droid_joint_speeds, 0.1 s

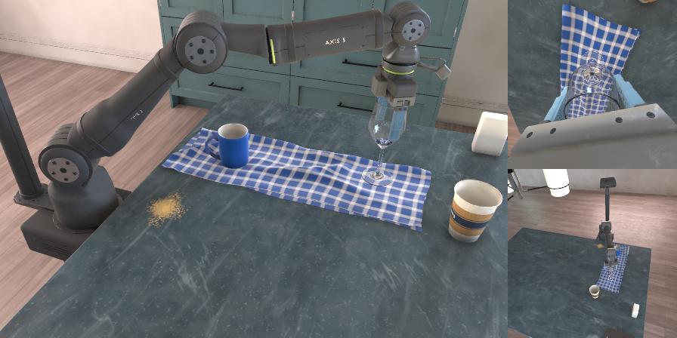R joints -21 55 26 0 99 -6, 696 260 181, -1 0 -100, 45 -89 0, 80. Camera 722 -646 675, -29 76 -58, 94 35 -1

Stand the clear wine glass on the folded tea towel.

[0.00, -0.03, 0.30, 0.00, -0.27, 0.00, 0.35]
